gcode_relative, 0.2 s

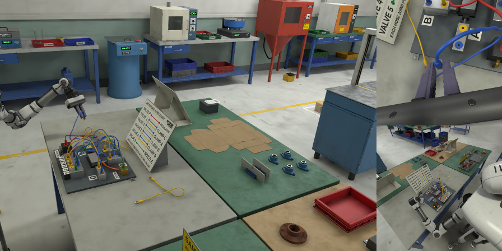R 693 185 184, 35 -51 -79, -85 -53 -3, 13. Base. Camera 575 -1718 1003, 36 83 -43, 93 -37 5

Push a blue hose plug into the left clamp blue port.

G91 G1 X-8.4 Y-33.5 Z-21.4 A-0.9 B0.7 C-1.8 S0.0
